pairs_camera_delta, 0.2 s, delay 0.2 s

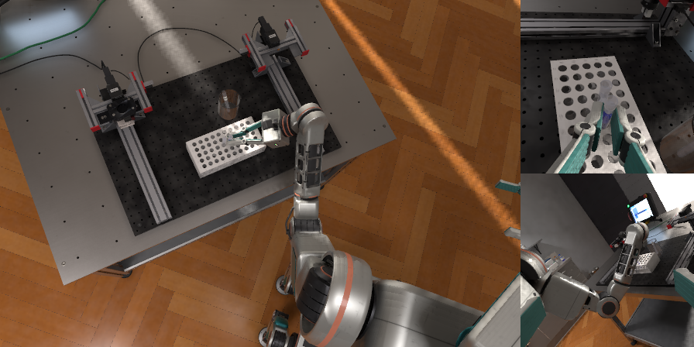R 626 84 1057, -96 -27 2, 22 -74 64, 144. L -83 -109 1281, -87 16 47, -3 -96 26, 12. Camera 1300, 13 -27 -95

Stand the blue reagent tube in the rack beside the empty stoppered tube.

R: position x=+0 y=+0 z=+0 grip=+1 | L: position x=+0 y=+0 z=+1 rotation rx=+0.0 ry=+0.1 rz=+0.0 grip=+12
